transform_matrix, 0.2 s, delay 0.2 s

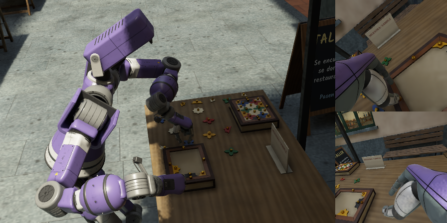R 335 -346 213, -4 71 -70, 100 6 0, 15, tips 15 26 124, 15 68 125, 6 44 74, -10 40 66. L 362 60 99, 0 0 -100, -100 -4 0, 12, tips 15 -28 124, 15 -66 126, 7 -44 75, -10 -40 66. Base. Camera 438 -1413 1135, -8 85 -51, 100 4 -9
right matrix: -0.047 0.998 -0.045 0.335 0.703 0.065 0.709 -0.346 0.710 0.001 -0.704 0.213; gripper: 0.015; thumb: 0.015 0.026 0.124; index: 0.015 0.068 0.125; middle: 0.006 0.044 0.074; ring: -0.010 0.040 0.066
left matrix: 0.036 -0.999 0.000 0.362 -0.999 -0.036 0.001 0.060 -0.001 -0.001 -1.000 0.099; gripper: 0.012; thumb: 0.015 -0.028 0.124; index: 0.015 -0.066 0.126; middle: 0.007 -0.044 0.075; ring: -0.010 -0.040 0.066
base: 0.000 0.000 0.000

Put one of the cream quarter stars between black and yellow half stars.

right matrix: -0.046 0.998 -0.046 0.335 0.703 0.065 0.708 -0.346 0.709 0.000 -0.705 0.212; gripper: 0.014; ring: -0.010 0.040 0.065
left matrix: 0.116 -0.993 0.000 0.387 -0.993 -0.116 0.000 0.147 0.000 0.000 -1.000 0.099; index: 0.015 -0.066 0.125
